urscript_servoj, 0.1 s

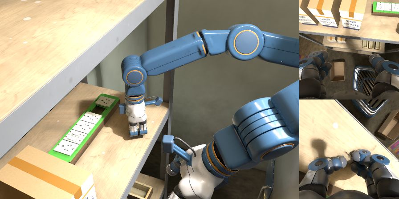R joints -16 77 5 42 -26 69 -97, 618 33 14, 0 0 -100, -58 82 0, 9, tips 0 -16 108, 15 15 110, -15 15 110. L joints -106 12 -135 132 13 14 57, 398 359 209, 57 10 -82, 17 -98 0, 84, tips 0 54 116, 15 -53 117, -15 -52 117. Torso joints 339. Camera 317 678 674, 29 -74 -61, -93 -36 0
servoj([-0.2845, 1.3469, 0.0879, 0.7376, -0.4485, 1.2062, -1.6851]) # right
rq_move(236) # right
set_thumb([0.000, -0.016, 0.108]) # right
set_index([0.015, 0.015, 0.110]) # right
set_middle([-0.015, 0.015, 0.110]) # right
servoj([-1.8556, 0.2070, -2.3486, 2.2987, 0.2186, 0.2514, 0.9981]) # left
rq_move(69) # left
set_thumb([0.000, 0.054, 0.116]) # left
set_index([0.015, -0.053, 0.117]) # left
set_middle([-0.015, -0.052, 0.117]) # left
set_torso([0.339])

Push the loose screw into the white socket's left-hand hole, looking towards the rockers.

servoj([-0.2841, 1.3492, 0.0885, 0.7346, -0.4479, 1.2070, -1.6861]) # right
rq_move(255) # right
set_thumb([0.000, -0.011, 0.108]) # right
set_index([0.015, 0.008, 0.111]) # right
set_middle([-0.015, 0.008, 0.111]) # right
servoj([-1.8534, 0.2065, -2.3459, 2.2980, 0.2171, 0.2516, 1.0000]) # left
rq_move(67) # left
set_middle([-0.015, -0.053, 0.117]) # left
